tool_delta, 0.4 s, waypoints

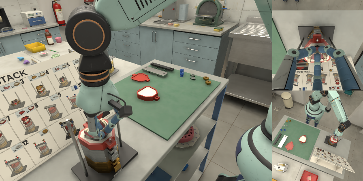R -103 315 315, -6 100 2, -95 -5 -30, 9, tips 0 -13 145, 10 5 146, -12 6 147. Base. Camera 476, -3 53 84, 100 5 0

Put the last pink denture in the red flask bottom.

R501500511500500500491t499503499i491499496m515494492 B500500500
